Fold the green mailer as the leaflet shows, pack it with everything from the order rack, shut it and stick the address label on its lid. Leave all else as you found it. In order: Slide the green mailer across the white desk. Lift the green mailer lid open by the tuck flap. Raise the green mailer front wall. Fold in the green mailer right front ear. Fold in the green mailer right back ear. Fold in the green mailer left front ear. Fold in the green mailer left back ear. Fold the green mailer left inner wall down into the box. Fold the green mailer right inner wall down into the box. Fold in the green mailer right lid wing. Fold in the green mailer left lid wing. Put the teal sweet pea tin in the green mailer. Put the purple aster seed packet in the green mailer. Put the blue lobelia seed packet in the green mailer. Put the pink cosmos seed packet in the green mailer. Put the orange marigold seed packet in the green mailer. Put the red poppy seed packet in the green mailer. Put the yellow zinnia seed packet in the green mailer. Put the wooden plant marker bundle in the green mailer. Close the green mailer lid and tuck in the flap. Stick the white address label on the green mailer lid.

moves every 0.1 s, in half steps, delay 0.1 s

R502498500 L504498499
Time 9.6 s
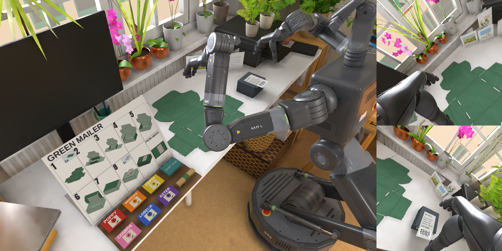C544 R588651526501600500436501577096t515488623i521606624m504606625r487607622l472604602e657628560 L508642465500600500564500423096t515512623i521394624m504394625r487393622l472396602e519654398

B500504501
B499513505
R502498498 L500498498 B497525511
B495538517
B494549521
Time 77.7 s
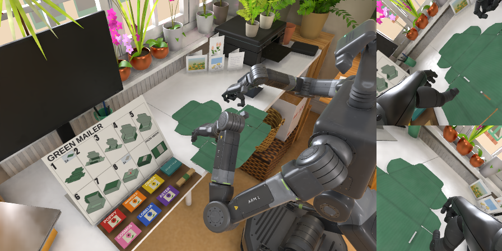C544 R550699495505600496419506558027t516517607i516576608m506544574r490540566l478540559e639680501 L513694423494600495564500423059t568451611i524375613m504380624r486392621l469404606e520689343

Lt484459472i501490490r497477485
Lt483481488i500497497m500490491r499490492
Lt492495498m500493493r499494494l499495495
Ri500501500
Rt517509503i500510504m500500508r500500502 Lt498499500
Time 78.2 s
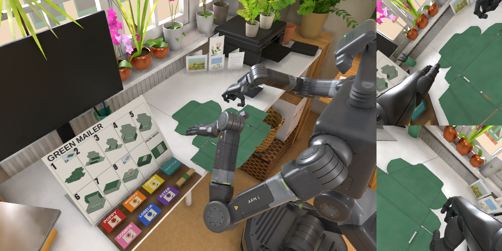C544 R550699495505600496419506558027t516517607i516576608m506544574r490540566l478540559e639680501 L513694424494600495564500423030t556397575i526357597m504347603r482356599l460377586e520689343

Rt540528500i501534506m498513535r500500517l501497506
Rt549548488i504551499m497559550r496528548l496510532
Rt534560474i508549488m498602521r493580544l485547543 Lt501500499
Rt505559466i508529486m500588494r493598512l479579519
Rt487541476i506511491l485567496 Lt500500499
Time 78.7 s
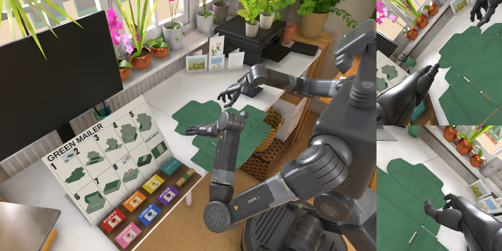C544 R550699495505600496419506558040t573573592i522634606m503624623r484593622l469566603e639680501 L513694423494600495564500423029t556396574i526357597m504347602r482355598l460377585e520689343

Rt488519488i503505495m501512491r500522488l492532486 Lt499500500
Rt493506497i501493505m501498501r500505496l499507495
Rt501498502i499470513m501478511r501490506l501497502
Rt502496504i498451508m500454511r503468510l505482508
Rt502495505i498454497m500450502r504450504l508464506
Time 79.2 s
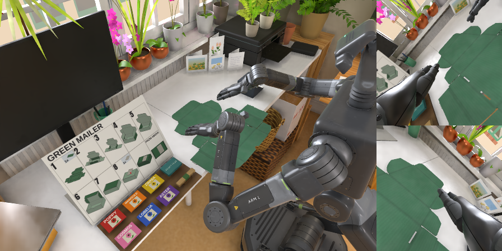C544 R550699495505600496419506558000t561601576i524608613m505622619r484623612l460610596e639680501 L513694423494600495564500423029t555396574i526357597m504347602r482355598l460377585e520689343

Rt504495503i499474494m500464494r503458496l508461498
Rr501475491l505473492
Rt502498501i500496498m500493496
hold
R494498503m500498498 L508500501
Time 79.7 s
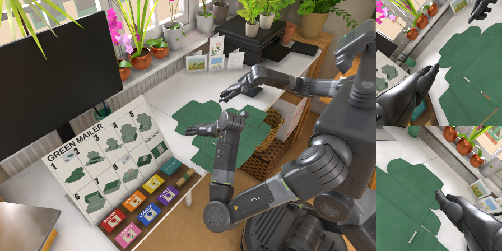C544 R550699495505600496419506558000t564596579i523581606m505585612r487579606l468569592e639680501 L513694423494600495564500423029t555396574i526357597m504347602r482355598l460377585e520689343

R470498513 L535508504502500500500
R443498524502502502500 L562516510504500499500
R426498530502504502500 L580520517504500499500
R422498531 L584520520504498499500
R422500529503504504500 L586522520504498499500
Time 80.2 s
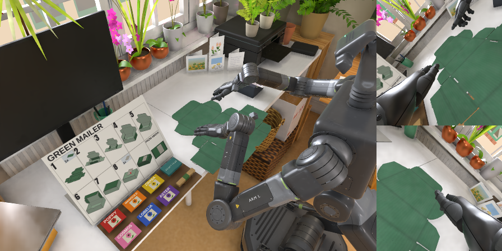C544 R537700500505600497420506559000t564596579i523580605m505584611r487578606l468569591e629678499 L526697427494600498565502424029t555396574i526357597m504347602r482355598l460377585e525694348

R421500527503504504500 L588522516506500499500
R421500527503504504500 L586522516506500501500
R422500531503504504500 L586522516
R422502531 L586522518504500499500
R424500531503504504500 L586522516504500499500
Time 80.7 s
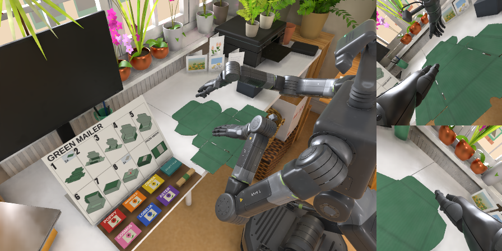C544 R521700506503600498421504561000t564596579i523580605m505584611r487578606l468569591e617674495 L545703430494600501565505424029t555396574i526357597m504347602r482355598l460377585e532700354

R426500529 L585522514506500499500
R424498529503504504500 L586522516506500499500e564534532
R422498531503504504500 L588522516e595548525
R428500528 L583522515504498499500
R450508518503502504500 L568522507
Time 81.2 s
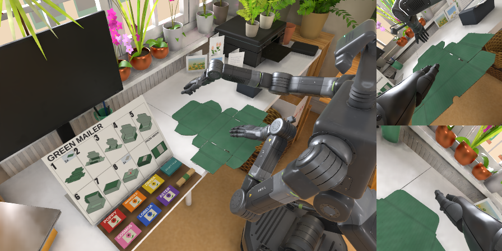C544 R500701515502600498423502564000t564596579i523580605m505584611r487578606l468569591e596661484 L567709435495600506566508425029t555396574i526357597m504347602r482355598l460377585e551710363

R475518508 L544522499
R492526503 L529524493
R498526502 L523522490
L518522487
R502504498 L514520486
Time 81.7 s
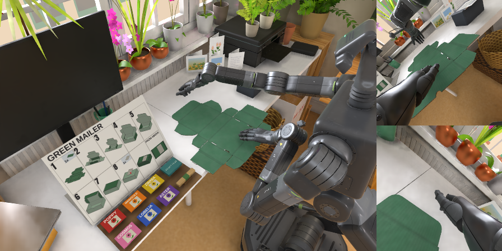C544 R497706516501600499423501564000t564596579i523580605m505584611r487578606l468569591e593659480 L574714434494600506566509425029t555396574i526357597m504347602r482355598l460377585e555712361

L509512490
hold
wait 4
R504496499
hold
R504498499
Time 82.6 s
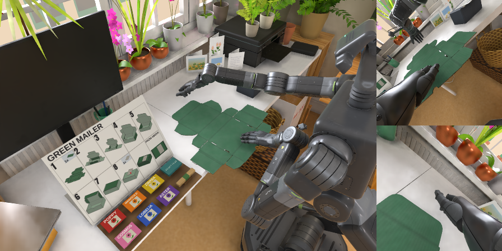C544 R497706516501600499423501564000t564596579i523580605m505584611r487578606l468569591e593660480 L575716433494600506566508425029t555396574i526357597m504347602r482355598l460377585e556713359

hold
hold
L503504495
L505508493502502500500
L505512495
L502512498
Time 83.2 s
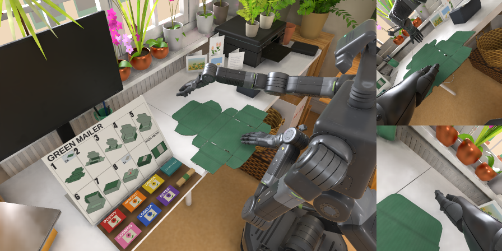C544 R497706516501600499423501564000t564596579i523580605m505584611r487578606l468569591e593660480 L576717432495600507565509425029t555396574i526357597m504347602r482355598l460377585e556713356

L502510500
L502508500
L502504500
hold
L500502498
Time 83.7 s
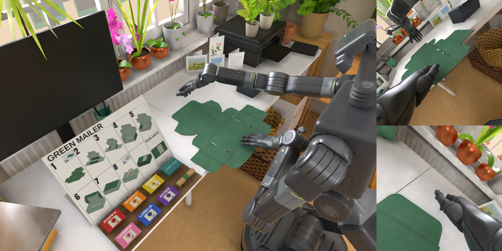C544 R497706516501600499423501564000t564596579i523580605m505584611r487578606l468569591e593660480 L576719432495600507565509425030t555396574i526357597m505347602r482355598l460377585e556713355

hold
L502502498
L502502498
L502502498
hold
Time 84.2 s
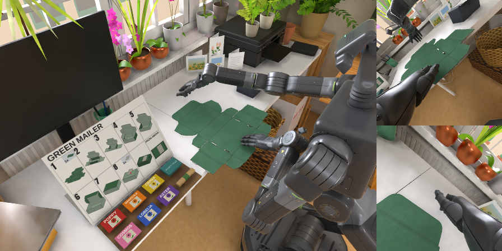C544 R497706516501600499423501564000t564596579i523580605m505584611r487578606l468569591e593660480 L576720432495600507565509425030t555396574i526357597m505346601r482355598l460377585e556713354

Lm499501502
L500502500
Lm499502503
Lm499501501
hold
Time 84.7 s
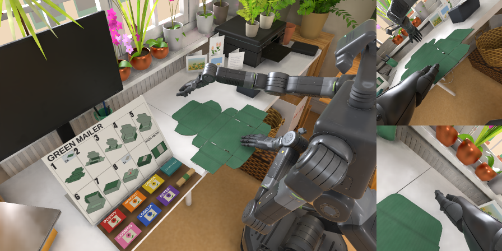C544 R497706516501600499423501564000t564596579i523580605m505584611r487578606l468569591e593660480 L576720432494600508565510425031t555396574i526357597m504345600r482355598l460377585e556713354

hold
Lm499502502
Lm499503503
Lm499504504
Lm499504505
hold
Lm499504505
hold
L502502500
L502504500m499504505
Lm500505505
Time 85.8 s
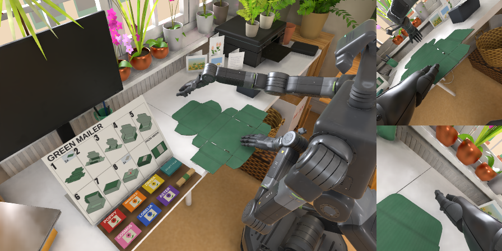C544 R497706516501600499423501564000t564596579i523580605m505584611r487578606l468569591e593660480 L576720432494600508565510425030t555396574i526357597m504346601r482355598l460377585e556713354

L502504498m500504504
L502504498m500504504
Lm500504504
hold
hold
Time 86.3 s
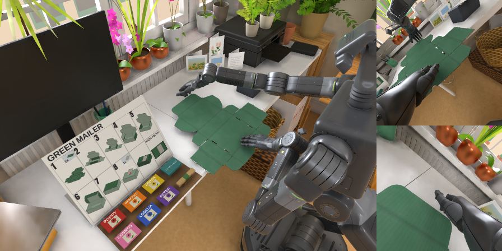C544 R497706516501600499423501564000t564596579i523580605m505584611r487578606l468569591e593660480 L576721432494600508565510425030t555396574i526357597m504346601r482355598l460377585e556713353

hold
Lm500505505
hold
Lm500505506
Lm500506506
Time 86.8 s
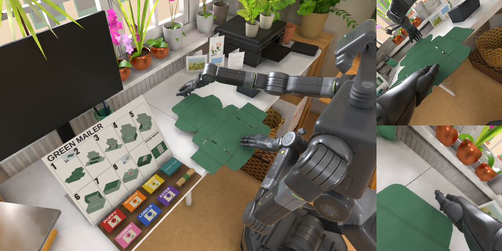C544 R497706516501600499423501564000t564596579i523580605m505584611r487578606l468569591e593660480 L576721432494600508565510425030t555396574i526357597m504347601r482355598l460377585e556713353

Lm500505506
hold
hold
Lm500503504
L502502500m500503503
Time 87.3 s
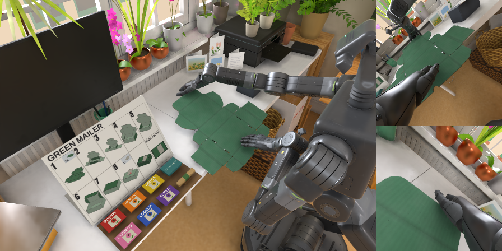C544 R497706516501600499423501564000t564596579i523580605m505584611r487578606l468569591e593660480 L576721432494600508565510425029t555396574i526357597m504348603r482355598l460377585e556713353

R507496495
R514496488
R521496482 Lm500502503
R525496480 Lm500502503
R527492479 Lm500502502
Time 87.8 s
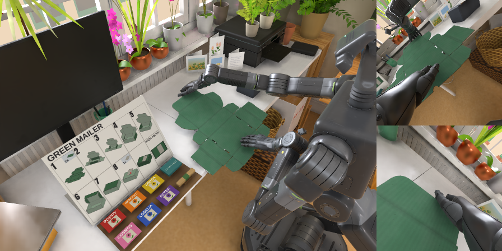C544 R500706513500600500423500564000t564596579i523580605m505584611r487578606l468569591e597664483 L576721432494599508565510425029t555396574i526357597m504347603r482355598l460377585e556713353

R525492480e528518520
R523492482 Lm500502502
R519494483500500500500 Lm500501501
R514494489 Lm500501500
R507496493t501499501 Lm500500499
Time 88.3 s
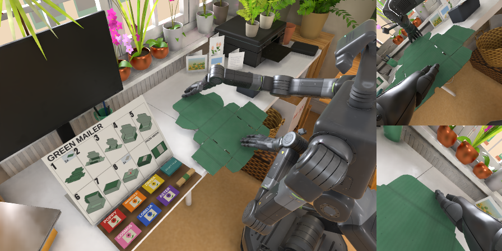C544 R505704510500600500423500564000t564596579i523581605m505584611r487578606l468569591e603668487 L576721432494599508565510425028t555396574i526357597m504350607r482355598l460377585e556713353

Lm500499498
Rt501499502i499499500 Lm500498497
Lm500498496
Rt501498502 L500498498m499497495
L500492498m499496493
Ri500498500 L500484498495498497500m499495492
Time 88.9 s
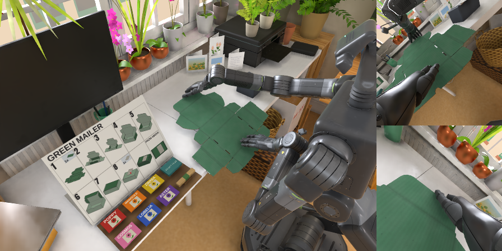C544 R505704509500600499423500564000t563596580i523581605m505584611r487578606l468569591e603668487 L576721432494599508565510425028t555396574i526357597m505350606r482355598l460377585e556713353

Rt502498501 L500480500495498497500m500496492
Rt501500500 L500478502495498497500m500498497
Rt500501499i500501500 L495480505495500497500m500502504
Rt499501499 L487482510m500502504
L477482518
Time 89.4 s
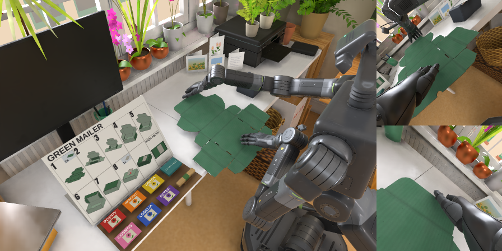C544 R505704509500600500423500564000t565595580i523580605m505584611r487578606l468569591e603668487 L575717433496600504566506425030t555396574i526357597m504346601r482355598l460377585e556713358

L472482525
L466482530
L465484532e478488526
L463488533
L464490530
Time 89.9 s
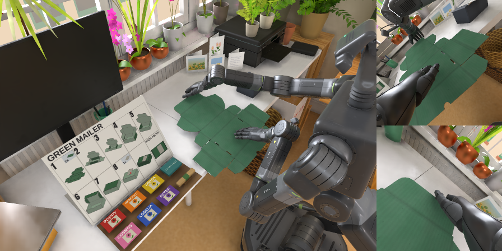C544 R505705509500600500423500564000t564595580i523580605m505584611r487578606l468569591e603668487 L569714438497600504566505425030t555396574i526357597m504347602r482355598l460377585e554712363

L464494530500500500500
L468498528
L479504518
L491508508
L498510500
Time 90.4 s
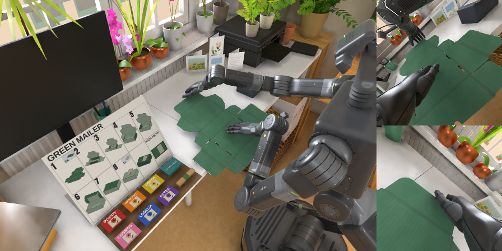C544 R505704509500600500423500564000t564595580i523580605m505584611r487578606l468569591e603668487 L561713445497600503566505425030t555396574i526357597m504347602r482355598l460377585e550710366

L500512500
L500514500
L502514498
L502514498
L502512498m501501501
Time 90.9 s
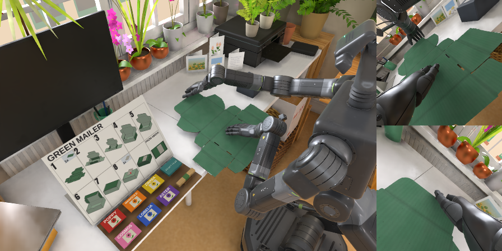C544 R505704509500600500423500564000t564595580i523581605m505584611r487578606l468569591e603668487 L560717446496600504566505425030t555396574i526357597m504346601r482355598l460377585e551710364

Ri501500500 L502508498
Lm501501502
hold
L500500500m500503504
hold
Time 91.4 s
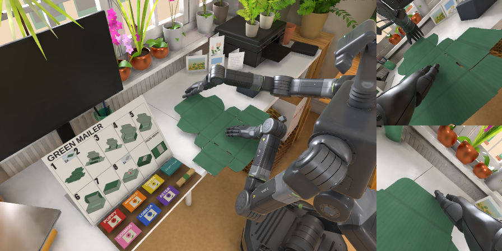C544 R505705509500600500423500564000t564595580i523580605m505584611r487578606l468569591e603668487 L560718445496600504566506425031t555396574i526357597m504344600r482355598l460377585e551711363

L500504500m500504504
L502506500m500503503
L504508499m500503504
L504508499
Ri499500500 L502508500m501504505
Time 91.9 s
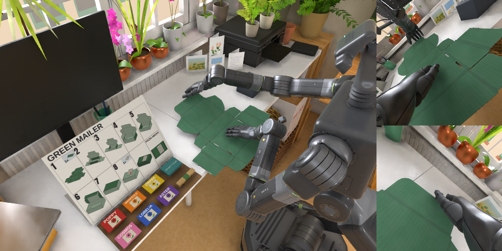C544 R505705509500600500423500564000t564595580i524580605m505584611r487578606l468569591e603668487 L560719446496600504566506425031t555396574i526357597m504345600r482355598l460377585e551711362

hold
L502508498m502505505
L502508498
L502510498497502496500
L502510500m502506507
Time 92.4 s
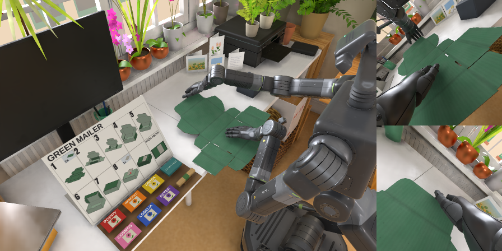C544 R505705509500600500423500564000t564595580i523581605m505584611r487578606l468569591e603668487 L560720446495600505566507425031t555396574i526357597m504345599r482355598l460377585e551711361

hold
Ri500499499 Li501500500
Ri501499499 Lm502507508
Lm502508509
hold
L502508498m502509510
R505498495 L502510498r501500500
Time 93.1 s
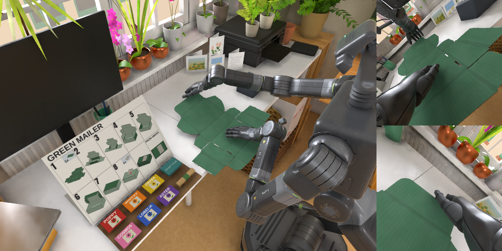C544 R505705509500600500423500564000t564595580i523580604m505584611r487578606l468569591e603668487 L560720446495600506566508425031t555396574i527356597m504345600r482355597l460377585e551711361

R511498492i500501500 L502512498m503509510
R514498489 Lm503510511
R514494489 Lr500501501
R513488490i499499501 L504512497
R511482490i499497501 Li499500500
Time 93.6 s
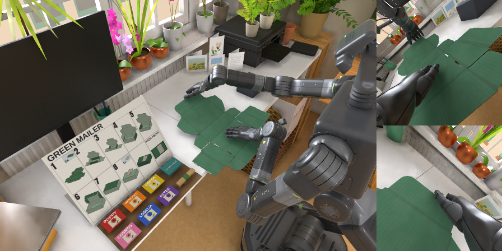C544 R507704508500600500423500564000t564595580i523583605m505584611r487579606l468569591e605670488 L560721446494600507566509425031t555396574i527356597m504345600r483355597l460377585e551711360

R511476492 L504512497m503511511
R511470490i500495500 L502512498
R513464490 Lm503512512
R512460488i500495499 L502514498m503512513
R514460486 Lm502513513
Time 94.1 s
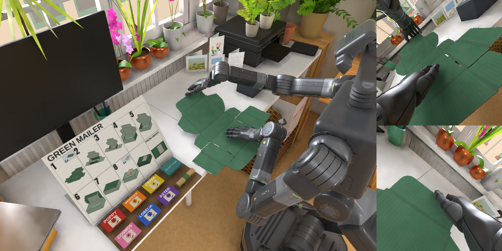C544 R510697506500600500423500564000t564595580i523581605m505584611r487579606l468569591e606669490 L560721446494600508566510425031t555396574i526356596m504345600r483355597l460377585e551711360

R515458483
R519458483
R521454480e506484513 Lm502514514
R523454480
R525454480
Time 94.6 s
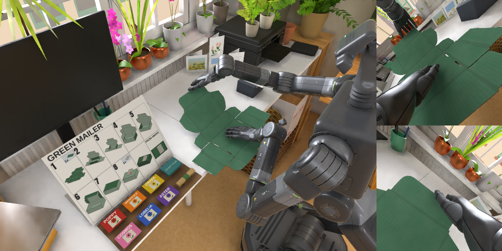C544 R514687502500600500423500564000t564596579i523579605m505584611r487579606l468569591e607666492 L560721446494599508566510425031t555396574i526356596m504345600r483355597l460377585e551711360

R525456480502500500500 Lm503515514
R525458480502500502500i500499499
R525460478505500503500 Lm502515515
R526460475505500505500 Lm502515515
R528462473507500507500 Lm502516515
